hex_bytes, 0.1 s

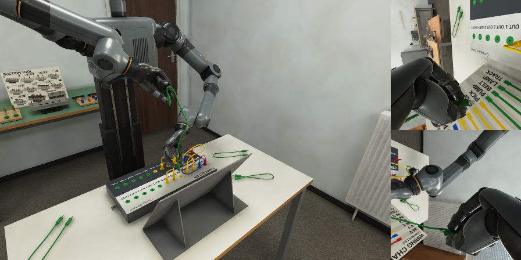R -93 272 754, 69 67 -27, 36 0 93, 5, tips 17 34 124, 24 56 125, 6 56 125, -13 42 57. L -61 559 765, 33 63 -70, 92 -7 37, 7, tips 17 -33 124, 24 -57 125, 6 -57 125, -13 -40 67. Base. Camera 763, 1 46 89, 100 -2 0

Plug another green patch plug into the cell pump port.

800800800800800800FFF800800800800800800800800800800800800800800800800800800FFF800800800800800800800800800800800800800800800
